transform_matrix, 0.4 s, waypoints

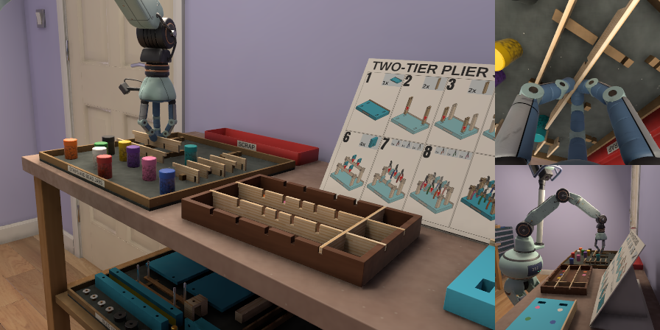R 431 359 51, 0 0 -100, 95 31 0, 0, tips 0 -12 146, 5 3 146, -6 3 146. Base. Camera 84 -712 280, 48 84 -26, 87 -49 4
matrix: -0.312 0.950 -0.003 0.431 0.950 0.312 0.001 0.359 0.002 -0.002 -1.000 0.051; gripper: 0.000; thumb: 0.000 -0.012 0.146; index: 0.005 0.003 0.146; middle: -0.006 0.003 0.146
base: 0.000 0.000 0.000

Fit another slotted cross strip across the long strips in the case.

matrix: -0.256 0.967 -0.008 0.435 0.967 0.256 -0.003 0.328 -0.001 -0.008 -1.000 0.093; gripper: 0.023; thumb: 0.000 0.010 0.132; index: -0.022 -0.013 0.122; middle: 0.020 -0.011 0.123
